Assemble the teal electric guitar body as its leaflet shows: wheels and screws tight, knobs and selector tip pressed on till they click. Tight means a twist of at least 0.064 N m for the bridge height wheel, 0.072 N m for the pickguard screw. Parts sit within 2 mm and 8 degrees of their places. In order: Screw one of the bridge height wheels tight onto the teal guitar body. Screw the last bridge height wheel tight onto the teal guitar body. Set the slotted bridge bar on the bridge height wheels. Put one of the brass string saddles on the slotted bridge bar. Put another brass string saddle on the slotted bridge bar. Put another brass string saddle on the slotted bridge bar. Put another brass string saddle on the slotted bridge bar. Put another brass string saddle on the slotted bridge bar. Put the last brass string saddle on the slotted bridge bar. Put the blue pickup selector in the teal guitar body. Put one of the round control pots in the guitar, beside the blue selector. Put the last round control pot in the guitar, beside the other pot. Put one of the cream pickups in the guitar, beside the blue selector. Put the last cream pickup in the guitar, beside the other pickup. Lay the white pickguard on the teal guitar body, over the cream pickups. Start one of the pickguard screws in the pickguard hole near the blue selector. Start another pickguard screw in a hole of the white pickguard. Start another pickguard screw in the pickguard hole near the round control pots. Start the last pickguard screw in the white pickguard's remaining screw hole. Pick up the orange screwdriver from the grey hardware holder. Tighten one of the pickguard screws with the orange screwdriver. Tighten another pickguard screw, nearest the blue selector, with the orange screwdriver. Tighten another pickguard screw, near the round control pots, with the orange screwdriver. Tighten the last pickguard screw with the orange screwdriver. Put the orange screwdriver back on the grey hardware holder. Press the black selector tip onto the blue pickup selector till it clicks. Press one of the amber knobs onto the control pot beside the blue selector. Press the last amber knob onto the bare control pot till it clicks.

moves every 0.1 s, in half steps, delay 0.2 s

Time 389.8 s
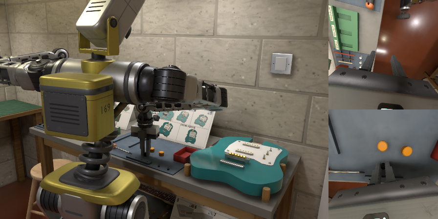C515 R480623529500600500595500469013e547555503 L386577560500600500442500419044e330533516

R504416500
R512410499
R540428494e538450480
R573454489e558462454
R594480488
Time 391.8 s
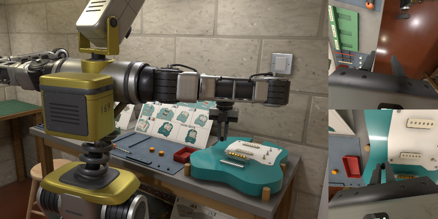C515 R561601517500600500595500469013e577537448 L386577560500600500442500419044e330533516

R601500487
R601500487
R601500487
R596502487
R577514491
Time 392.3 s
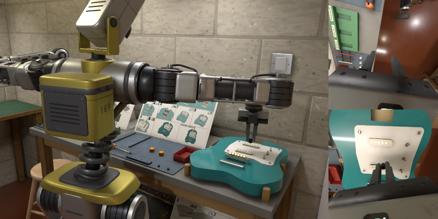C515 R589601514500600500595500469013e577537443 L386577560500600500442500419044e330533516

R553524494e501502518
R526518496e501498512
R506506501
hold
hold
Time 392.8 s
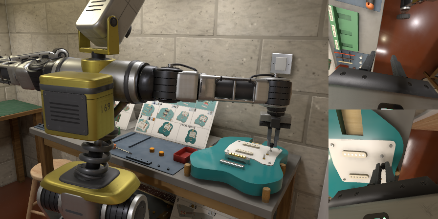C515 R607604511500600500595500469013e577537447 L386577560500600500442500419044e330533516

hold
R505502513
R508506526
R505510522
R503510512
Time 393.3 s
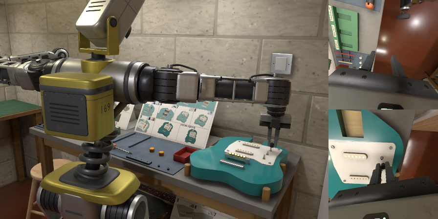C515 R608604513500600500595500469013e577537448 L386577559500600500442500419044e330533516

R501508503500500500500
R500508500
R500506500
hold
hold
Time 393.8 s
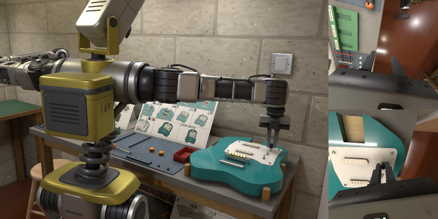C515 R608607516500600500595500469013e577538452 L386577560500600500442500419044e330533516

R500508500
R500514500
R500514500
R500514500
R500516500
R500516500
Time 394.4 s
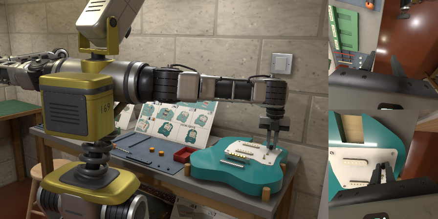C515 R608608516500600500595500469013e577539452 L386577559500600500442500419044e330533516

R500512500
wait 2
R500506500
R500502500
R500498500
R500494500
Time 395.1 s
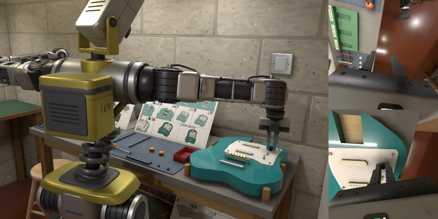C515 R608609516500600500595500469013e577539452 L386577559500600500442500419044e330533516

R500494500
R500496500
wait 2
R500500500 L500500500
R500504500500500500514
R500504500500500500509
hold
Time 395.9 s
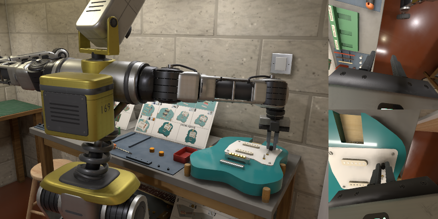C515 R608609515500600500595500469013e577539452 L386577560500600500442500419044e330533516

hold
R498496499
R496474500
R488454503
R454462510
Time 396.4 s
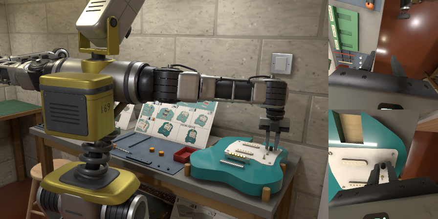C515 R608609515500600500595500469022e577539452 L386577560500600500442500419044e330533516

R418484515500500500505
R401496519
R399500520
R399502520
R400500521
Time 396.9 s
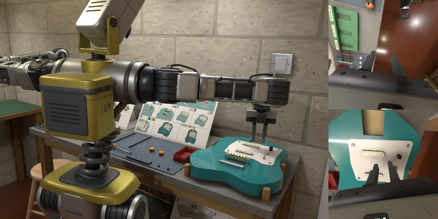C515 R593602519501600500595500469027e577537449 L386577560500600500442500419044e330533516

R400500521e499494526
R399500520e498494534
R399500520
R399502518
R401500519
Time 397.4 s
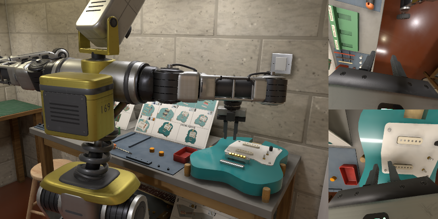C515 R565602524501600500595500469027e577537454 L386577560500600500442500419044e330533516

R400500521499498502500
R400500522
R400500521500500500505
R399500518
R399500520500500500497
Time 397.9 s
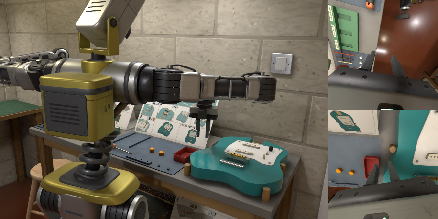C515 R538602530500600500595500470027e574539468 L386577560500600500442500419044e330533516

R400500521e462506573
R400500521e455502574
R400500521e449504573
R401502519e444508569
R406516519e440514563
